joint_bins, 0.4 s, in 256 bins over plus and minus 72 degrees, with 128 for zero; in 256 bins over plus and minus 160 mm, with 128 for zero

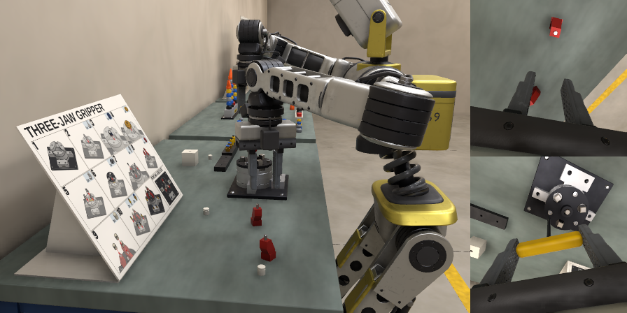R joints 108 24 -83 106 -71 99 -131, 363 -48 1065, 1 -1 -100, -58 82 -1, 79. L joints 116 82 -104 134 -79 96 -20, 296 300 980, 0 0 -100, -95 -30 0, 36. Torso joints 380. Base. Camera 242 1135 1257, 13 -96 -26, -99 -13 0

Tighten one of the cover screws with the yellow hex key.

127 128 128 128 128 128 126 159 128 128 128 128 128 128 128 83 128 128 128 128
